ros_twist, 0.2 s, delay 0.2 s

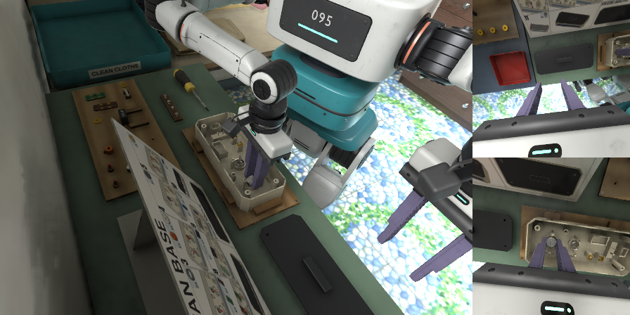R 379 57 31, 0 0 -100, -33 -95 0, 24. L 438 360 190, 0 0 -100, -33 -94 0, 50. Base. Camera 765 289 583, -54 -40 -74, -67 74 9

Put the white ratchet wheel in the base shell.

right_twist: {linear: {x: 0.000, y: 0.000, z: 0.000}, angular: {x: 0.00, y: 0.00, z: 0.00}}
right_gripper: {position: 0.039}
left_twist: {linear: {x: 0.000, y: 0.000, z: 0.000}, angular: {x: 0.00, y: 0.00, z: 0.00}}
left_gripper: {position: 0.050}
cmd_vel: {linear: {x: 0.000, y: 0.000}, angular: {z: 0.00}}
